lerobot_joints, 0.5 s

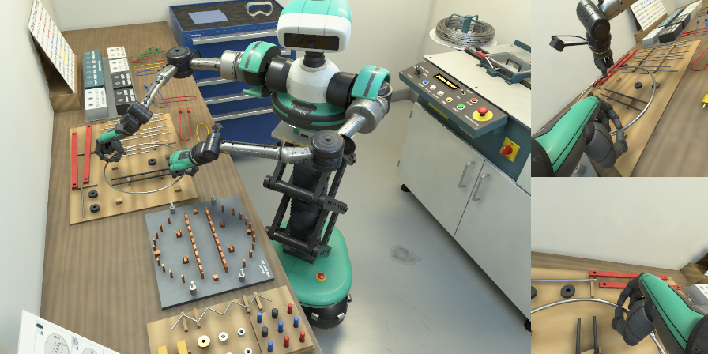R joints 84 81 -83 100 44 -78 104, 523 -524 68, 24 -1 -97, 27 -96 7, 0, tips 18 37 106, 19 53 108, 7 44 64, -10 41 58, -22 41 52. L joints 87 -3 -86 68 97 -46 -8, 449 -265 68, -16 -19 -97, -27 95 -14, 0, tips 18 -37 106, 19 -52 108, 6 -44 65, -10 -42 58, -22 -42 52. Torso joints 250. Base. Camera 1314 505 965, -69 -37 -63, -48 88 1
{"right_j1.pos": 84.3, "right_j2.pos": 81.2, "right_j3.pos": -83.1, "right_j4.pos": 100.4, "right_j5.pos": 44.2, "right_j6.pos": -78.2, "right_j7.pos": 104.0, "right_grip.pos": 0, "right_thumb_x.pos": 17.5, "right_thumb_y.pos": 37.1, "right_thumb_z.pos": 105.7, "right_index_x.pos": 19.0, "right_index_y.pos": 52.8, "right_index_z.pos": 107.8, "right_middle_x.pos": 6.8, "right_middle_y.pos": 43.7, "right_middle_z.pos": 63.8, "right_ring_x.pos": -9.8, "right_ring_y.pos": 40.8, "right_ring_z.pos": 57.5, "right_little_x.pos": -21.6, "right_little_y.pos": 40.8, "right_little_z.pos": 51.9, "left_j1.pos": 87.1, "left_j2.pos": -3.1, "left_j3.pos": -86.2, "left_j4.pos": 67.6, "left_j5.pos": 96.8, "left_j6.pos": -46.1, "left_j7.pos": -7.6, "left_grip.pos": 0, "left_thumb_x.pos": 17.8, "left_thumb_y.pos": -36.6, "left_thumb_z.pos": 106.1, "left_index_x.pos": 19.3, "left_index_y.pos": -52.4, "left_index_z.pos": 107.9, "left_middle_x.pos": 6.3, "left_middle_y.pos": -44.2, "left_middle_z.pos": 64.8, "left_ring_x.pos": -9.9, "left_ring_y.pos": -41.7, "left_ring_z.pos": 57.9, "left_little_x.pos": -21.9, "left_little_y.pos": -41.5, "left_little_z.pos": 52.2, "t1.pos": 250.4, "forward.pos": 0.0, "left.pos": 0.0, "turn_left.pos": 0.0}

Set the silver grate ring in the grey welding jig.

{"right_j1.pos": 85.0, "right_j2.pos": 66.8, "right_j3.pos": -81.1, "right_j4.pos": 100.2, "right_j5.pos": 42.1, "right_j6.pos": -90.5, "right_j7.pos": 111.5, "right_grip.pos": 0, "right_thumb_x.pos": 17.6, "right_thumb_y.pos": 41.0, "right_thumb_z.pos": 103.8, "right_index_x.pos": 19.8, "right_index_y.pos": 48.7, "right_index_z.pos": 105.4, "right_middle_x.pos": 6.8, "right_middle_y.pos": 44.7, "right_middle_z.pos": 62.3, "right_ring_x.pos": -9.8, "right_ring_y.pos": 42.1, "right_ring_z.pos": 56.4, "right_little_x.pos": -21.5, "right_little_y.pos": 41.6, "right_little_z.pos": 51.2, "left_j1.pos": 85.9, "left_j2.pos": 12.5, "left_j3.pos": -82.3, "left_j4.pos": 76.0, "left_j5.pos": 102.1, "left_j6.pos": -51.1, "left_j7.pos": -16.4, "left_grip.pos": 0, "left_thumb_x.pos": 18.5, "left_thumb_y.pos": -40.6, "left_thumb_z.pos": 104.5, "left_index_x.pos": 20.0, "left_index_y.pos": -47.6, "left_index_z.pos": 105.7, "left_middle_x.pos": 6.3, "left_middle_y.pos": -44.8, "left_middle_z.pos": 64.0, "left_ring_x.pos": -10.0, "left_ring_y.pos": -42.0, "left_ring_z.pos": 57.0, "left_little_x.pos": -21.8, "left_little_y.pos": -41.9, "left_little_z.pos": 50.8, "t1.pos": 250.1, "forward.pos": 0.1, "left.pos": 0.0, "turn_left.pos": 0.0}
